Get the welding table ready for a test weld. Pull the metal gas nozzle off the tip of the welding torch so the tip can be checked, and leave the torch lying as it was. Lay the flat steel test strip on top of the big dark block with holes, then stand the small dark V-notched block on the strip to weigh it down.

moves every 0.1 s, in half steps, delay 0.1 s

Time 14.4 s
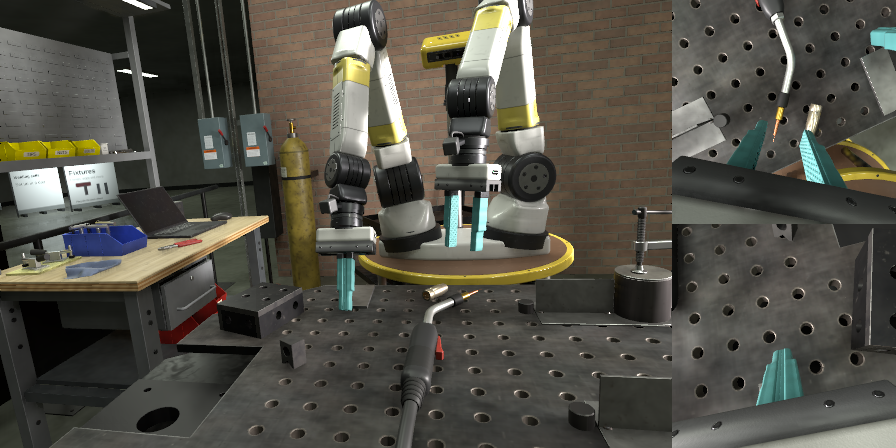C511 R498578442490590459403500522000e519440511 L555554446489599491437500578044e601434511

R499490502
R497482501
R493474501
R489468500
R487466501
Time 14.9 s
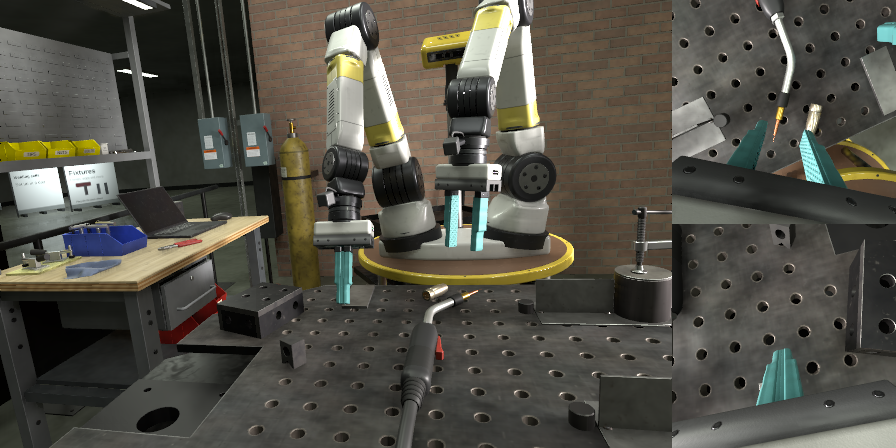C511 R496574442490591459403500523000e515439517 L555554446489599492437500578044e601434511

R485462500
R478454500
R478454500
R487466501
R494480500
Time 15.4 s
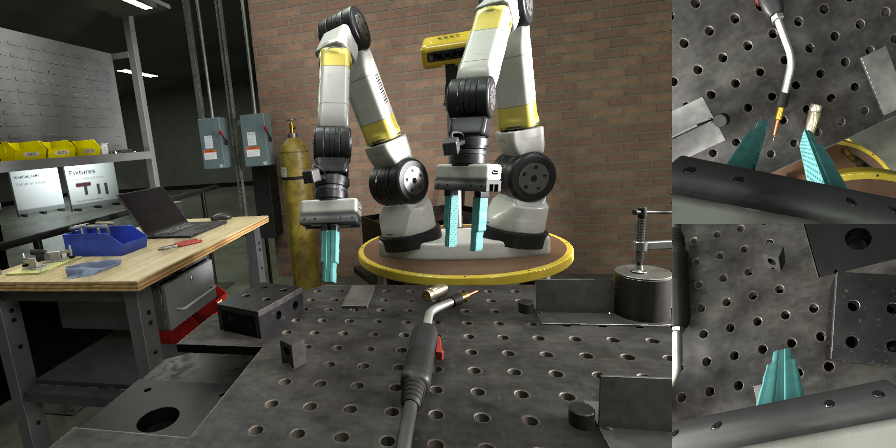C511 R491563442490591459403500523000e511438529 L555554446489599492437500578044e601434511

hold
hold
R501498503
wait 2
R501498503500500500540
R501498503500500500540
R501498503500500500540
